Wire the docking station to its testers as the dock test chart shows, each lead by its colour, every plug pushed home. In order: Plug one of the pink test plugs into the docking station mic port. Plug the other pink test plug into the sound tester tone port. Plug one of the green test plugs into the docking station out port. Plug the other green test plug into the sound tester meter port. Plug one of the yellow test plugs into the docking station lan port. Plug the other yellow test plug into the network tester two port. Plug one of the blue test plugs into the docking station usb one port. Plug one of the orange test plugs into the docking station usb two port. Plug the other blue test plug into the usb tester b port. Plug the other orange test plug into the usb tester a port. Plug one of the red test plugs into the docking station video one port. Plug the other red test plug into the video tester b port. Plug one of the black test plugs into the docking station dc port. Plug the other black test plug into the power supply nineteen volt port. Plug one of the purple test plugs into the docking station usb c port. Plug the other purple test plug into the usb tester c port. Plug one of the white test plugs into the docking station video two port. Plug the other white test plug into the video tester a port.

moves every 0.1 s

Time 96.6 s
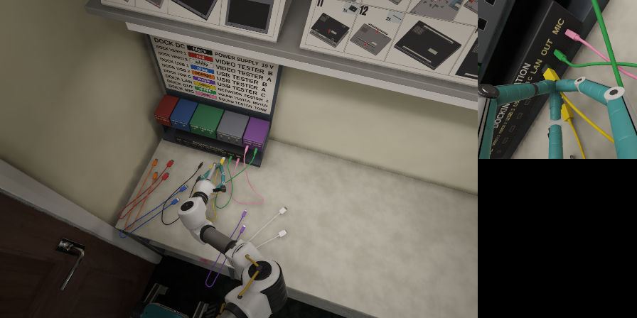C562 R479759376526549583485587454000t500492699i504500701m495500700e513680257

R500502511501500500500e494501506
R500501506
hold
hold
hold
R499500501498496499500
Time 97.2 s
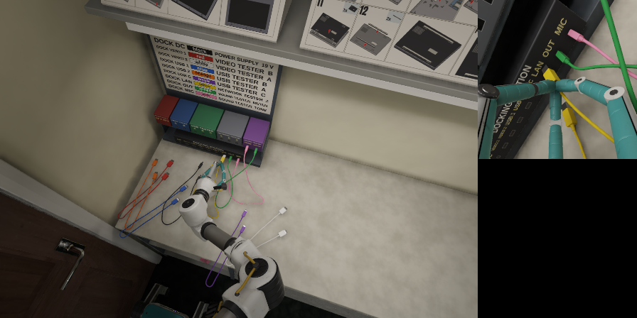C562 R480760379526548584485588454000t500492699i504500701m495500700e512680259

R499501502496493498500
R501502502494490498500
R500502501494490498500
R501502502496492498500
R499501504498496499500
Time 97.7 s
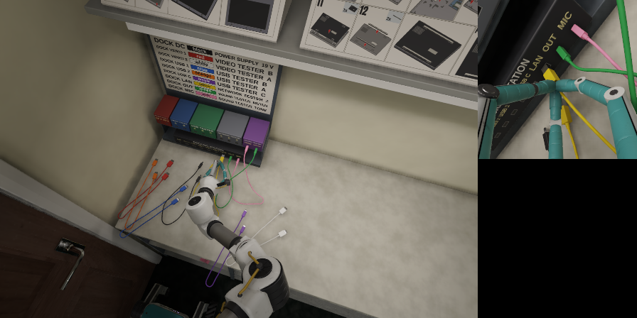C562 R480761380518553583494585447000t500492699i504501701m495500700e514677258

R499501504
R498501504
R499500503
R499499502
R500498502
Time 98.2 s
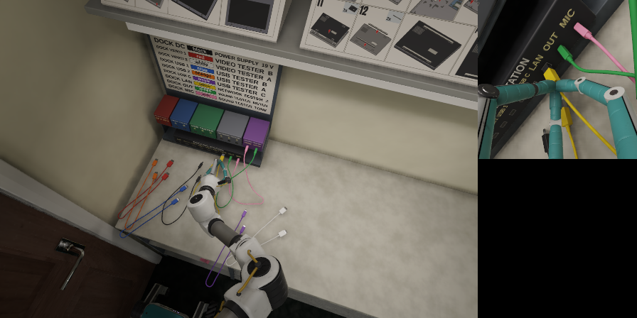C562 R480762382517554583494584446000t500492699i504501701m495501700e513677259

R501498503i490496496
hold
hold
hold
R500497502499499501500
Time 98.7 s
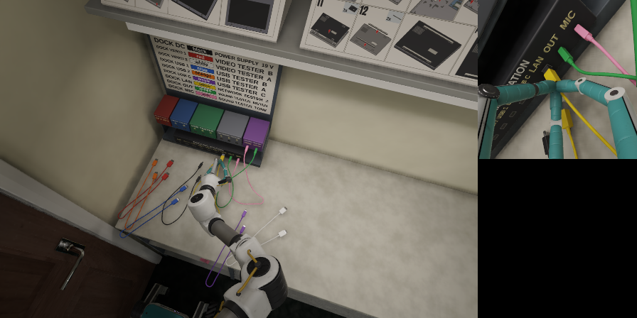C562 R480762382517554583494584446000t500492699i504501701m495501700e513677259

R502496504499498502500
R503496505499499504500
R503497504500499505500
R501497504499500499500
R501498505498500493500
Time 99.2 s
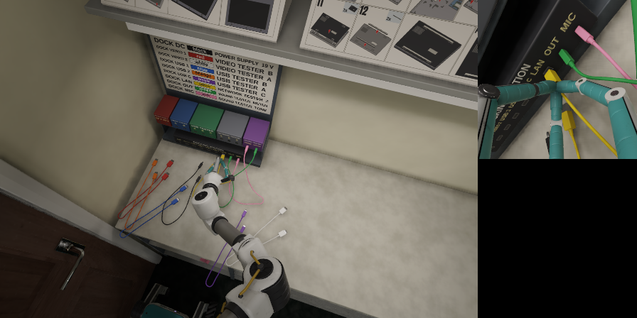C562 R481762383513556582492583445000t500493699i504502701m495502700e514676259

R500498506499500494500
R501497507501500499500
R502497506501500502500
R503497507501500502500
R503496509
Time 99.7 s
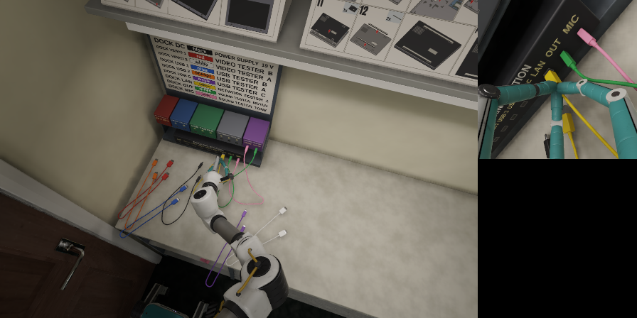C562 R481762384515556582494583444000t500493699i503504700m495502700e513675260

R503496509
R503496508
R503497509
R504497510
hold
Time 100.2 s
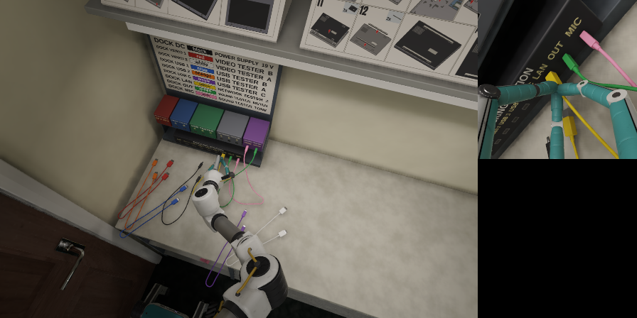C562 R482761385514556581494583444000t500494698i501505700m494503700e513675260

R504497510
hold
hold
R501499506t500500499i495492498m509495497
R499500502t500494500i504497499m501499498
R497501499t500488501i513503500m492504499
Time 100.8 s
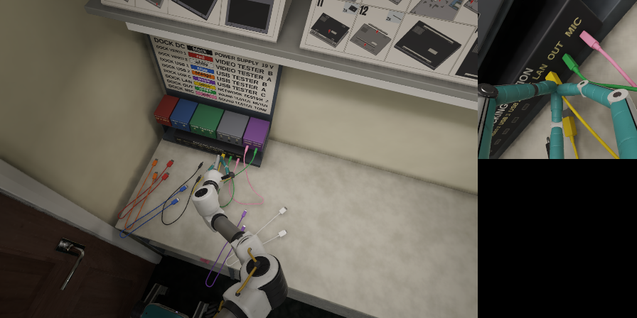C562 R482761385514556582494583444003t500490698i502505699m493503699e512675260

R495501496t500487502i516505501m489507500
R495498492t500492501i517505501m489508500
R495494490i512505500m495504500
R495487489m499501500
R493484490e506488498
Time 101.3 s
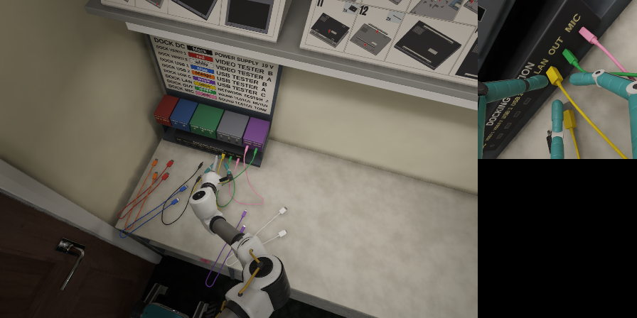C562 R480759382515555582494583445032t500480700i522512699m482511699e514675259

R494486493i499500501
Ri496498500
hold
Ri497499500
hold
R498497498500501500500t500503500i498499500m502499500
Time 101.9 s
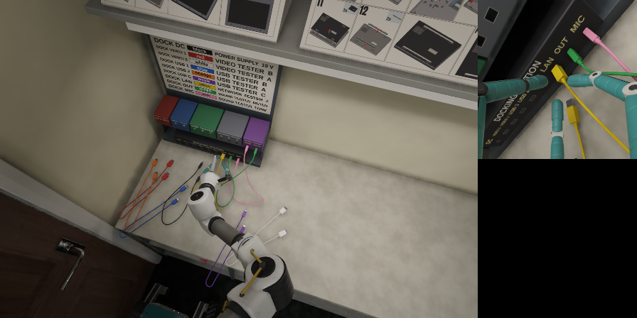C562 R479757381514556582494583445029t500480700i518510699m482511699e515672259

R495491491500505501500t500503499i496498499m504498499
R491484483499510501500t500514496i483490494m517490494
R482482475498514502500t500501500i499500500m501499500
R473486472497517502500t500509498i490494497m510494497
R464496475497518502500t500494502i507504503m493504503
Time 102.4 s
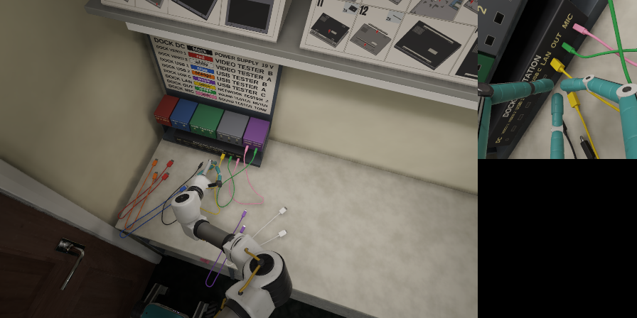C562 R475752374524557578484582445010t500488698i510506697m491505697e514670261

R459505480497519502500
R457511485497519502500e458518528
R458511488497518501500
R464510491498516501500
R470509493498513501500
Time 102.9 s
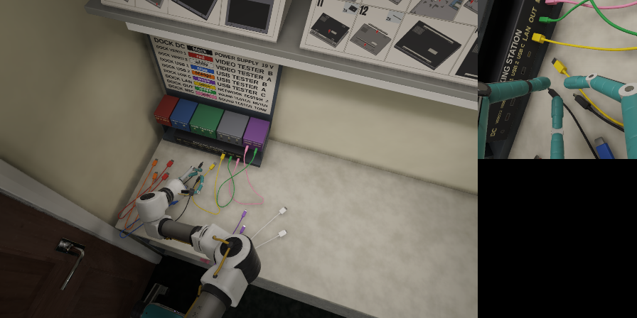C562 R458757366543562566465579449020t500484699i514508699m486508699e497677272

R482506496
R490502498499504500500
hold
hold
hold
R507504506
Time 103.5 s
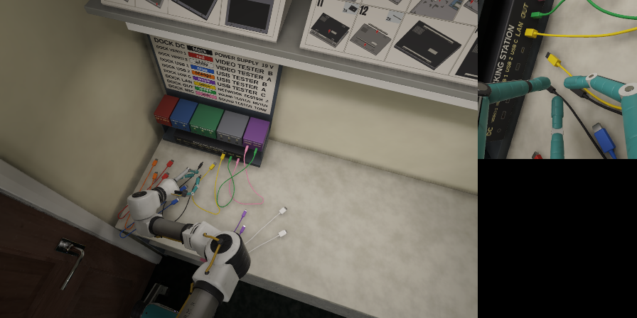C562 R455758365547563562462578450020t500484699i514508699m486508699e491680274

R515510514
R522516521
R522517524
R519516522
R516514519
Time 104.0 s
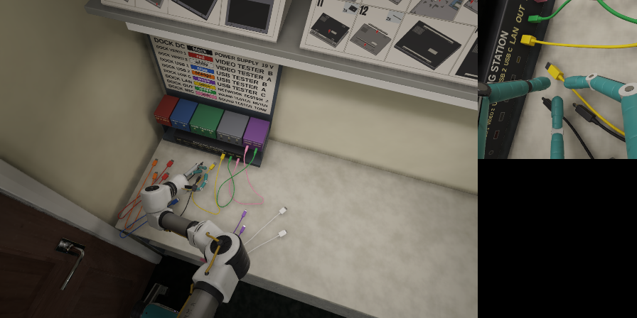C562 R463765373547563562463578450020t500484699i514508699m486508699e491682274

R511512514
R508511509
R504510505
R502508503
R500505501
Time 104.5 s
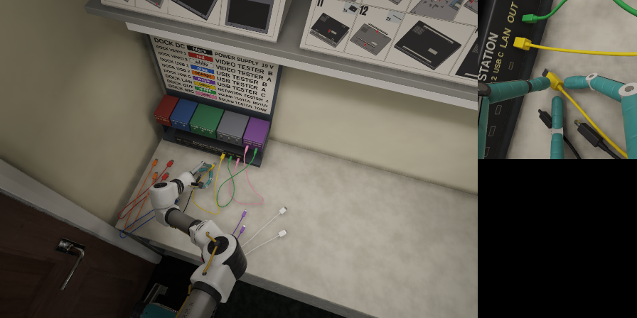C562 R467770378547563562463578450020t500484699i514508699m486508699e489685273

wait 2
Ri500502501m499502501
hold
Rt500502500i498501501m501501501
R499502499t500504500i496499500m504499500
R499503499t500504500i495499500m504499500
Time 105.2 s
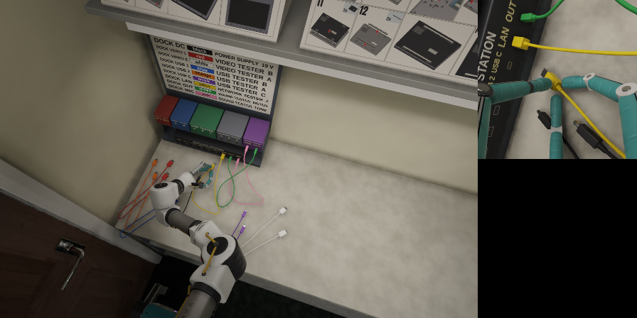C562 R467771378547563562463578450013t500487699i512505699m488505699e488685273

R498503499t500504500i495499500m504499500
Rt500504500i496500500m504500500
Rt500504500i496500500m504500500
Rt500499500i496500500m504500500
Rt500499500i496499501m504500501
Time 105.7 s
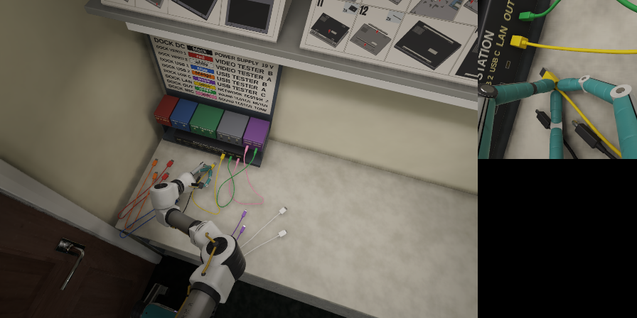C562 R467771378547563563463578450005t500489700i507502699m493502699e488685273

Ri496499501m504499501
Ri495499500m505499500
Ri493498499m506498500
R500498499i492498499m507498499
R499495499i496500499m504500499e502495501
R499492500t500506498i490497496m509498496e503493501
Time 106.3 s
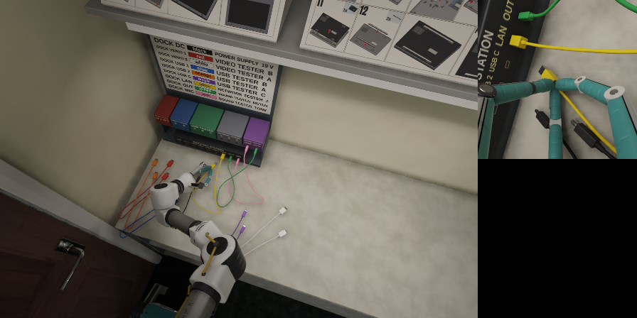C562 R467771378547563562463578450003t500488700i506500701m494500701e488685273

R498489501t500507498m510497495e503493501
R499487500i490497496m510497496e504493501
R500486500e504493501
R500489500t500503499e504494500
Re502497500
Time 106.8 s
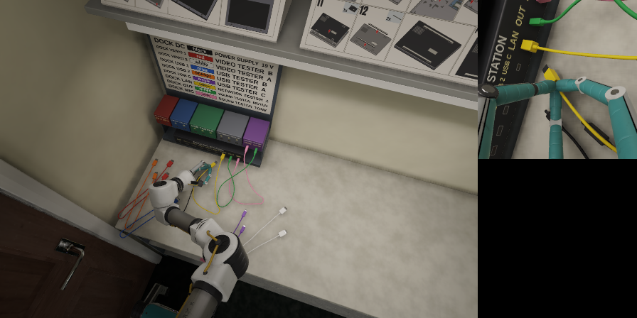C562 R467766378546563562463578450000t500492699i505501701m495500700e490682274

hold
R499498499
hold
R499496499501500500500
R499485497502497499500
R499470494503494499500
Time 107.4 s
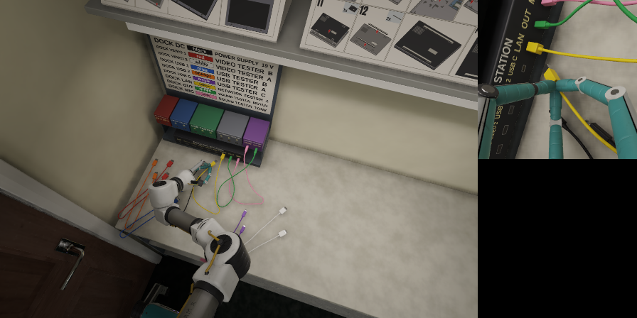C562 R467763378546562564464579450000t500492699i505501701m495500700e491681274

R500454490504491498500
R503444487505490498500
R506438484505489497500e540463483
R512438483506488497500e542462478
R525449481506488497500
